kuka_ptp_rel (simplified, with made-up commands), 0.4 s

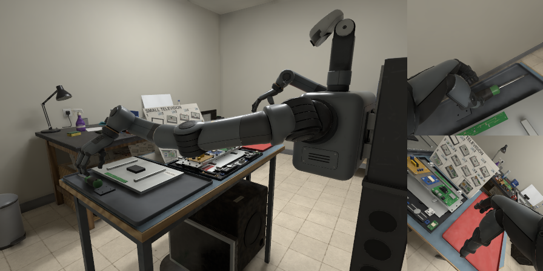R joints 5 86 23 112 -88 80 -172, 467 -311 222, 0 0 -100, 96 28 0, 96, tips 17 -13 122, 29 106 123, 6 107 125, -18 107 121. L joints 61 50 -46 49 33 -88 105, 717 532 77, 22 2 -98, 8 -100 0, 44, tips 17 -18 124, 26 -77 125, 6 -79 125, -15 -79 121. Torso joints 577. Base. Camera -131 809 370, 67 -71 -22, -73 -69 -1

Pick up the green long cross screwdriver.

R: PTP_REL {A1 0.06, A2 0.04, A3 -0.12, A4 -0.06, A5 0.01, A6 -0.05, A7 -0.02}
L: PTP_REL {A1 -0.14, A2 -2.11, A3 -0.82, A4 -3.42, A5 -0.07, A6 2.09, A7 -0.53}
L: GRIP(45.8)
L: SET_thumb({thumb_x 0.0, thumb_y -0.6, thumb_z 0.1})
L: SET_index({index_x -0.2, index_y -0.3, index_z 0.0})
L: SET_middle({middle_x 0.0, middle_y 0.9, middle_z 0.1})
